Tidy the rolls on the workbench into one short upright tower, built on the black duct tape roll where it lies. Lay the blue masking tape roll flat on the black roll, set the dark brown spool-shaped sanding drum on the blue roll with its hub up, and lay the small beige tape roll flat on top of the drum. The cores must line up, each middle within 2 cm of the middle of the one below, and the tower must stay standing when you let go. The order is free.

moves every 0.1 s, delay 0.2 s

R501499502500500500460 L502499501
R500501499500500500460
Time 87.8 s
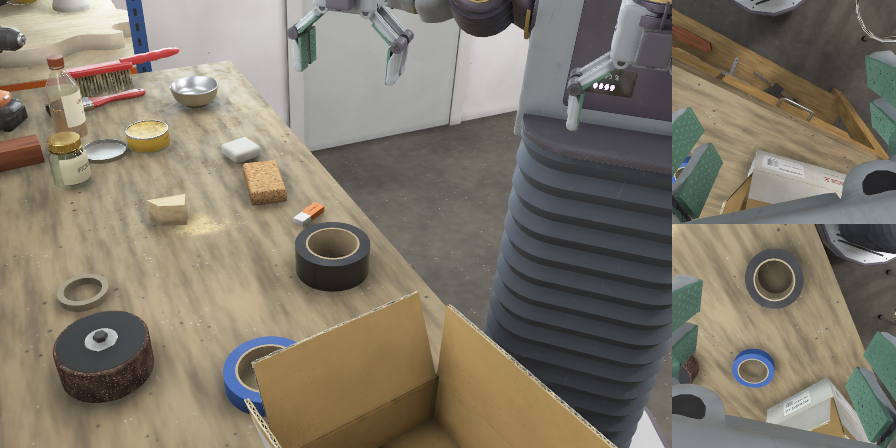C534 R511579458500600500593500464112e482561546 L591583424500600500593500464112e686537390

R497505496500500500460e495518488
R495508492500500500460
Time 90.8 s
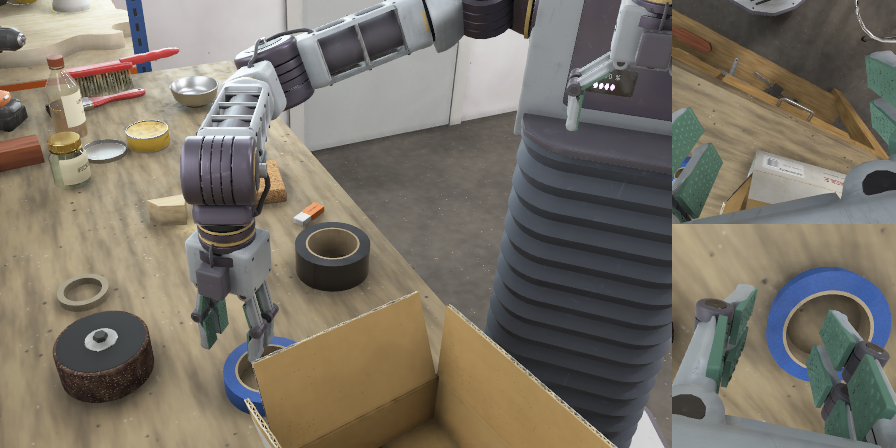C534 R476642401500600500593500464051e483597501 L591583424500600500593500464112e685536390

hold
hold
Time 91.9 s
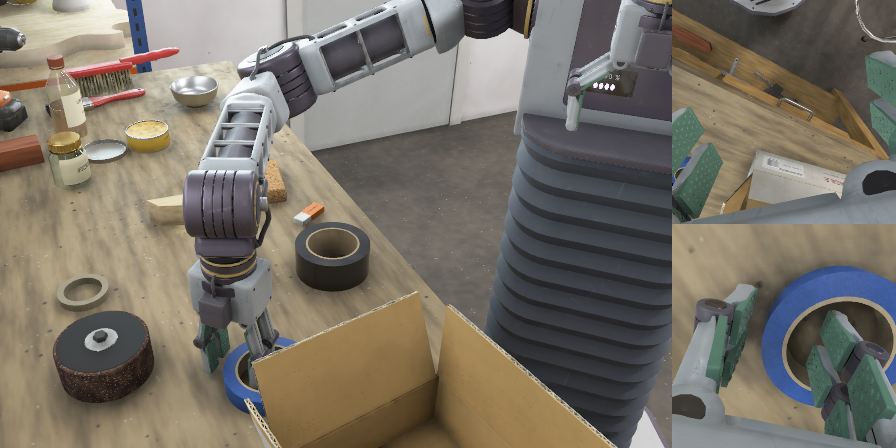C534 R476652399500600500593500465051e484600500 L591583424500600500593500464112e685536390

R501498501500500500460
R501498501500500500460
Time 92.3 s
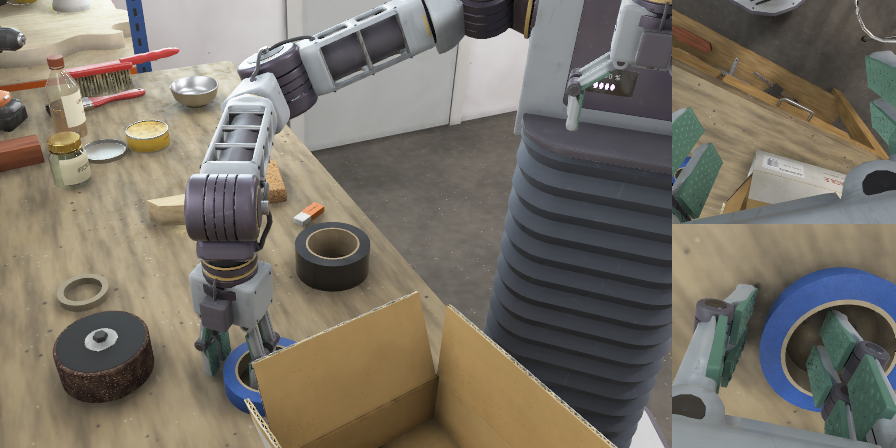C534 R476653399500600500593500465043e484600500 L591583424500600500593500464112e685536390

hold
hold
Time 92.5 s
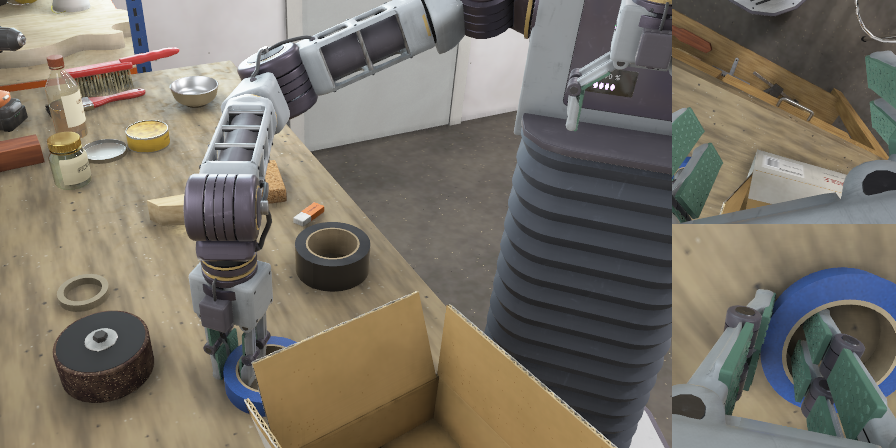C534 R476653399500600500593500465024e484600500 L591583424500600500593500464112e685536390

R501496500
R502487501
R503476503
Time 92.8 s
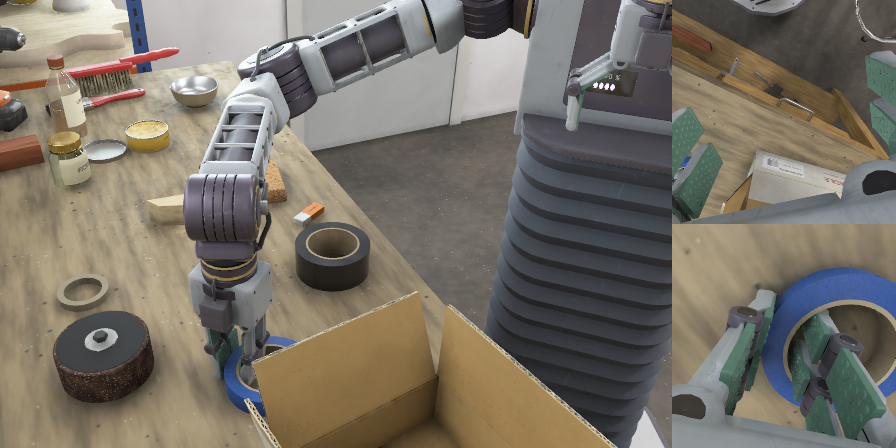C534 R476653399500600500593500465024e484600500 L591583424500600500593500464112e685536390

R504465508
R505460513
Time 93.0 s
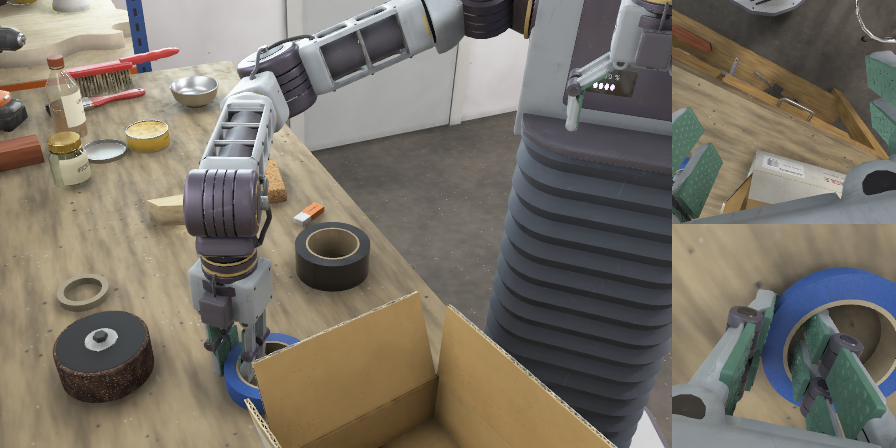C534 R476650399500600500594500465024e484600500 L591583424500600500593500464112e685536390

R505465515
R504475514
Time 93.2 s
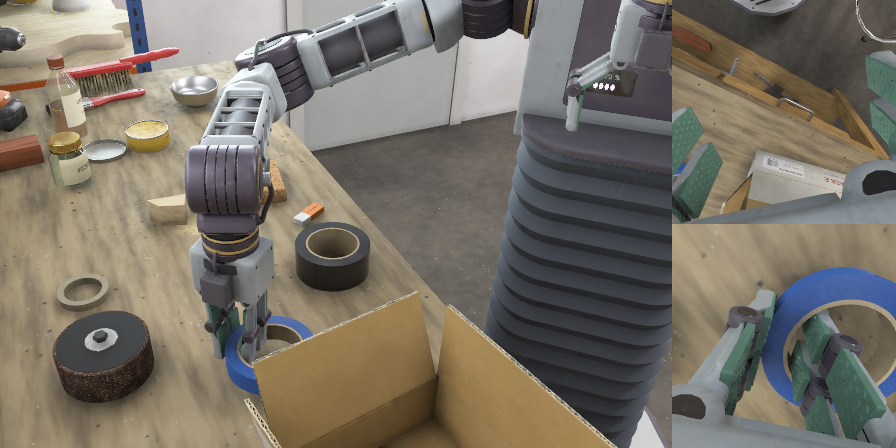C534 R477640402500600500594500465024e483596502 L591583424500600500593500464112e685536390

R503486508
hold
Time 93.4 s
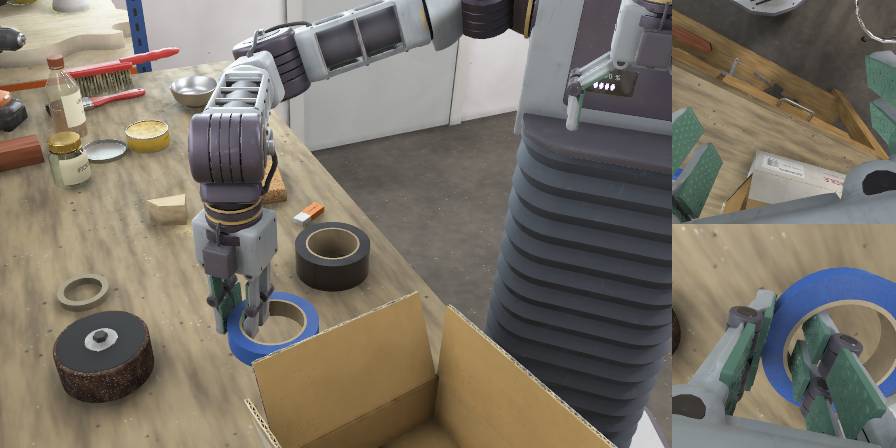C534 R478635405500600500594500465024e482594505 L591583424500600500593500464112e685536390

hold
hold
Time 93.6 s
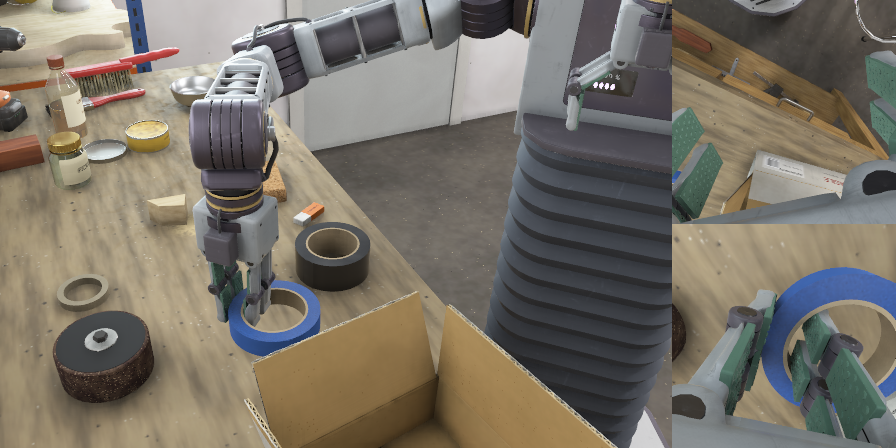C534 R478634406500600500593500464024e481594505 L591583424500600500593500464112e685536390

hold
hold
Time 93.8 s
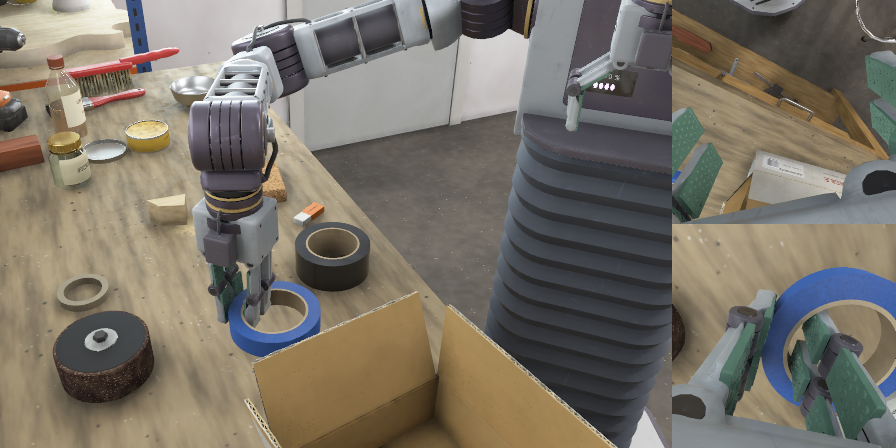C534 R478634405500600500593500465024e481594505 L591583424500600500593500464112e685536390

hold
R501498502
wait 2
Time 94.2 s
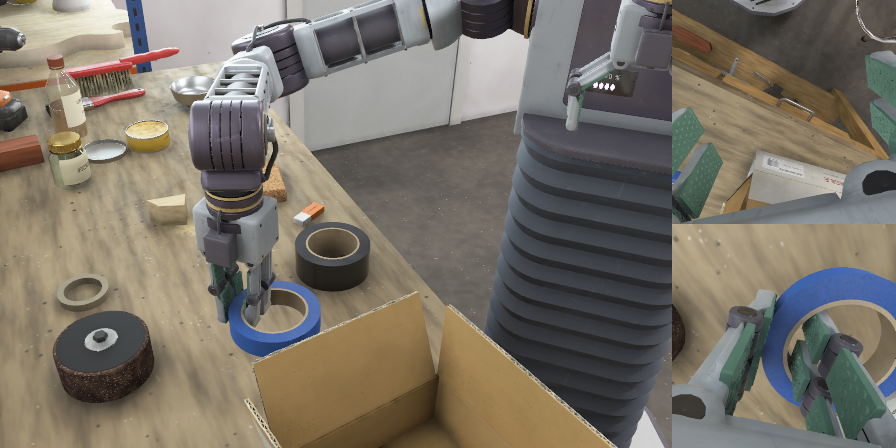C534 R478634405500600500593500465024e481594505 L591583424500600500593500464112e685536390

hold
R505497512
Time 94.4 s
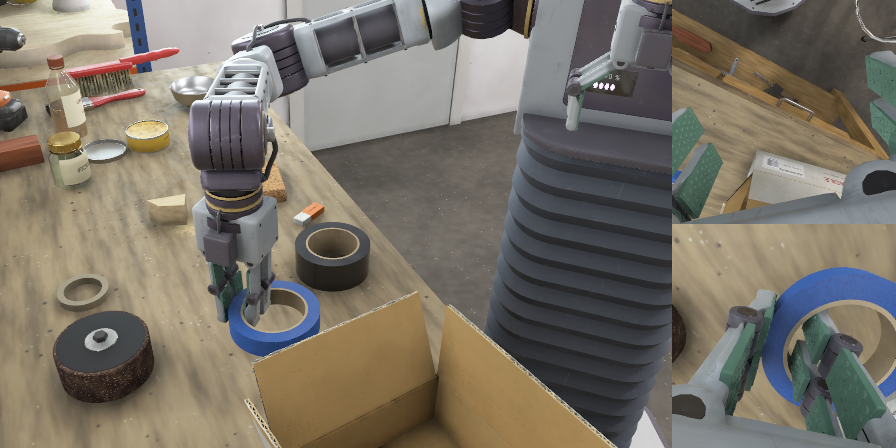C534 R478634406500600500593500465024e481594505 L591583424500600500593500464112e685536390

R510497526
R514496539
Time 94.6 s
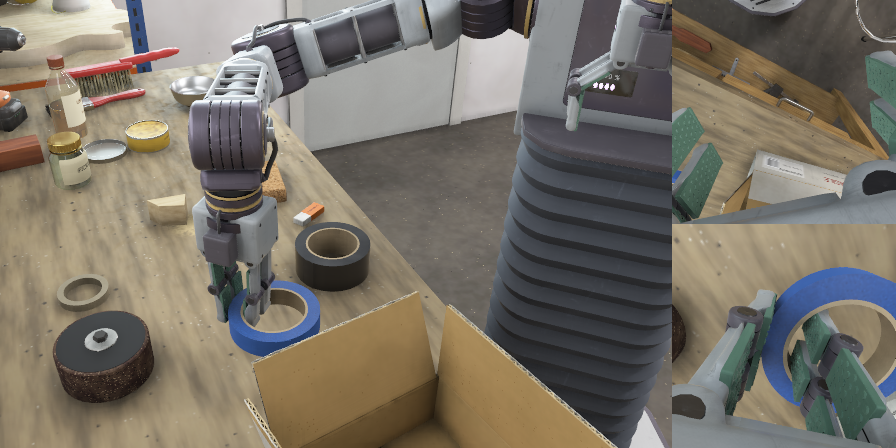C534 R478634406500600500593500465024e481594505 L591583424500600500593500464112e685536390

R517495546
R517495548
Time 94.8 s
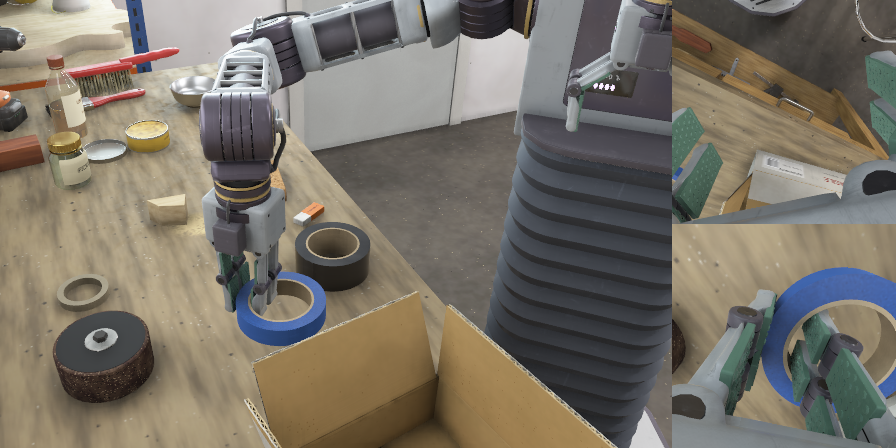C534 R481634415500600500594500465024e480590515 L591583424500600500593500464112e685536390

R516496548
R515497546
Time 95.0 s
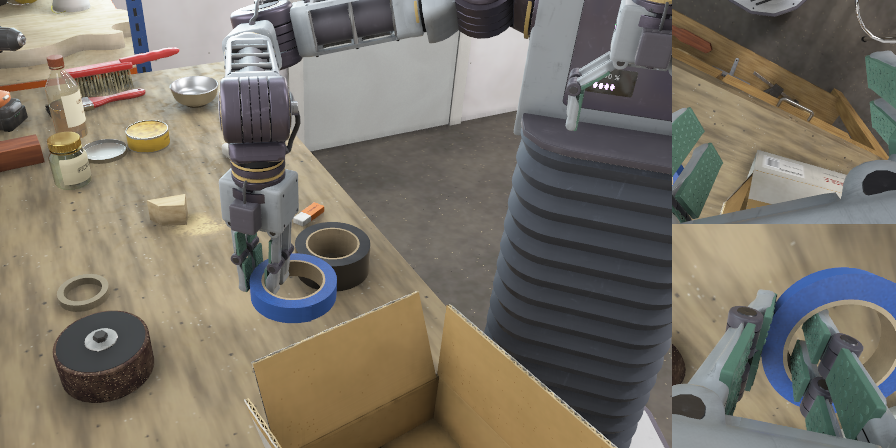C534 R485633425499600499594500465024e479585525 L591583424500600500593500464112e686536390

R515497544
R515497544
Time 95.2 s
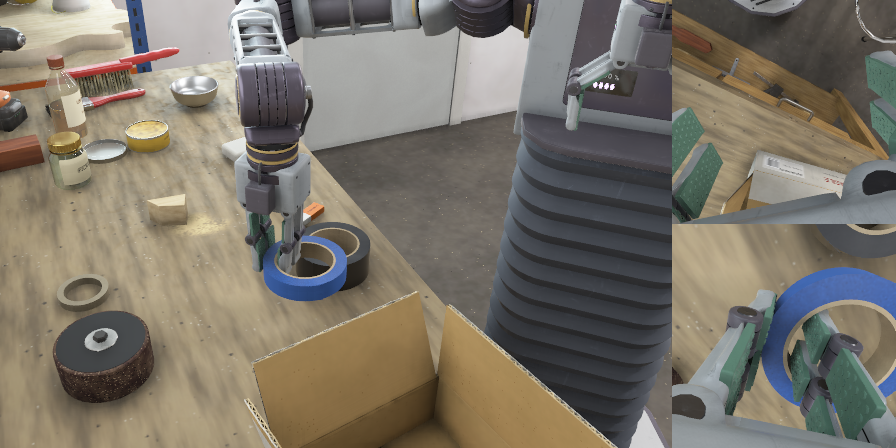C534 R488633434499600499594500465024e479577535 L591583424500600500593500464112e686536390

R515498546e513458539
R515500546
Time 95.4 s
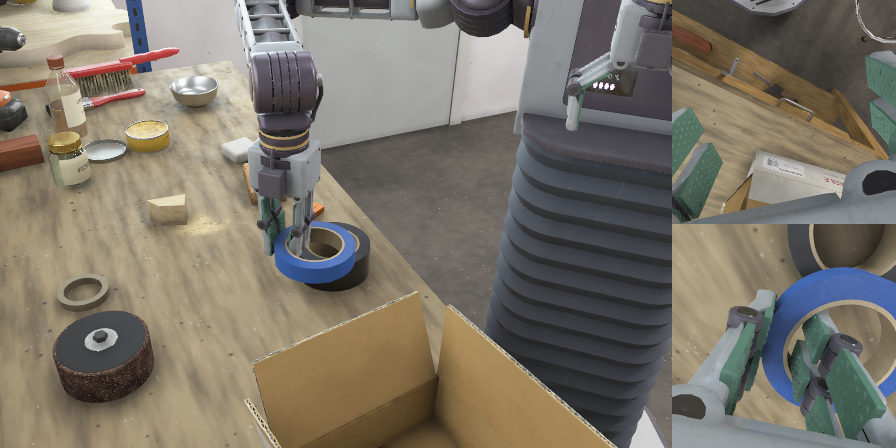C534 R491633443499600500594500465024e481568543 L591583424500600500593500464112e686536390

R512507535e513476526
R508514522
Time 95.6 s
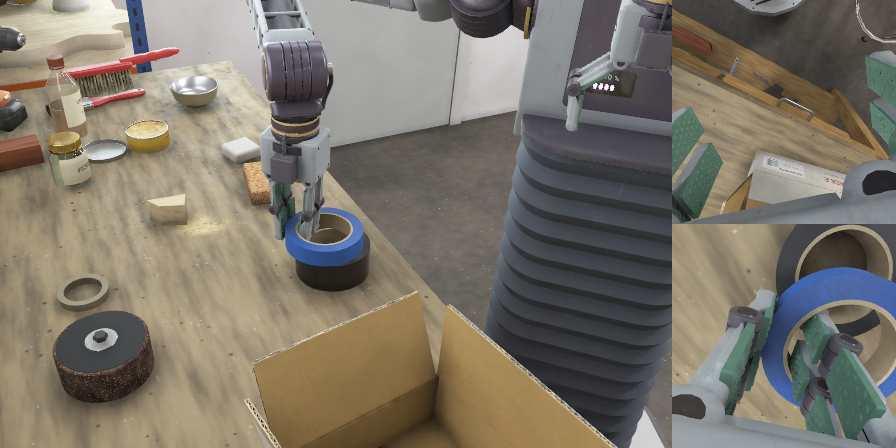C534 R493633450499600500594500465024e483563548 L591584424500600500593500464112e686537390

R504517510
R503515504500500500522
